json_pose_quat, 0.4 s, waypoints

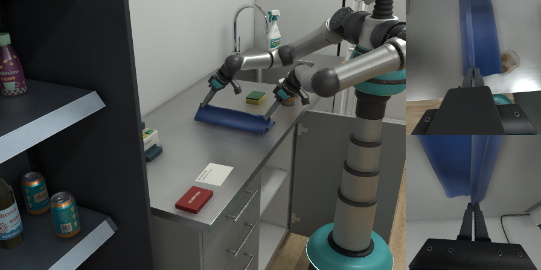R 526 -393 981, 43 -36 -83, 74 66 10, 4. L 331 -186 979, 43 -33 -84, -73 -68 -10, 5. Camera 1010 1239 1677, -25 -86 -44, -96 29 -3
{"right": {"position": [0.526, -0.393, 0.981], "rotation": [0.286, 0.405, 0.865, -0.074], "gripper": 0.004}, "left": {"position": [0.331, -0.186, 0.979], "rotation": [0.064, 0.875, -0.396, 0.272], "gripper": 0.005}}

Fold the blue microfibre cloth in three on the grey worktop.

{"right": {"position": [0.494, -0.426, 0.955], "rotation": [0.293, 0.426, 0.855, -0.053], "gripper": 0.000}, "left": {"position": [0.297, -0.218, 0.952], "rotation": [0.043, 0.865, -0.409, 0.287], "gripper": 0.007}}
